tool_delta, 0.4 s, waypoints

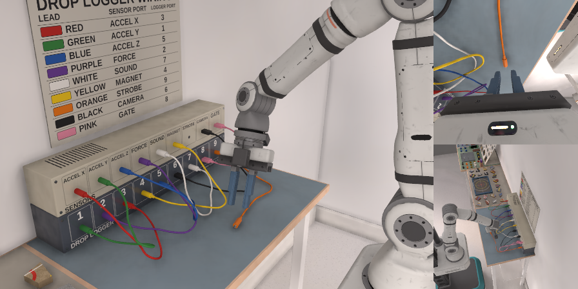R 49 462 780, -16 91 -39, 91 -1 -40, 23. Camera 1340, 0 39 92, 100 0 0

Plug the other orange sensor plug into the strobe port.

R516501539500500499500
